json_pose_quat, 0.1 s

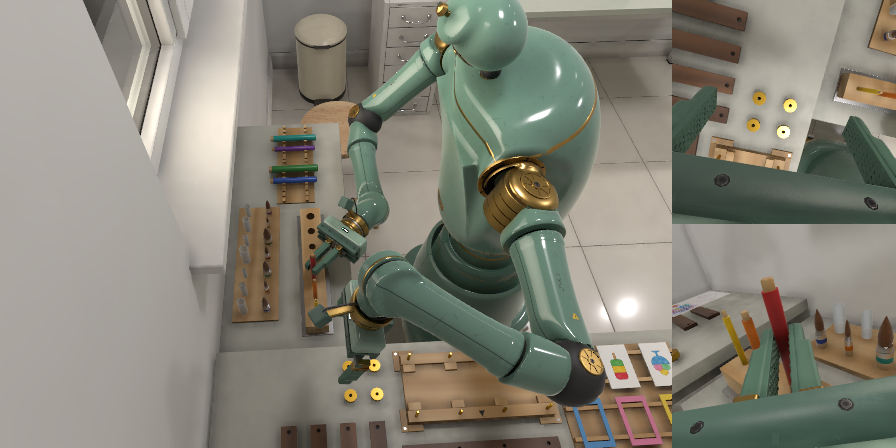R 488 200 836, 71 71 0, 71 -71 0, 11. L 445 443 982, 31 0 -95, 1 -100 0, 110. Base. Camera 483 788 1809, -4 -58 -81, -100 7 0
{"right": {"position": [0.488, 0.200, 0.836], "rotation": [0.271, -0.654, -0.272, -0.652], "gripper": 0.011}, "left": {"position": [0.445, 0.443, 0.982], "rotation": [0.000, -0.988, -0.003, -0.154], "gripper": 0.110}, "base": [0.000, 0.000, 0.000]}

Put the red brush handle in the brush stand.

{"right": {"position": [0.488, 0.200, 0.830], "rotation": [0.270, -0.654, -0.272, -0.653], "gripper": 0.000}}
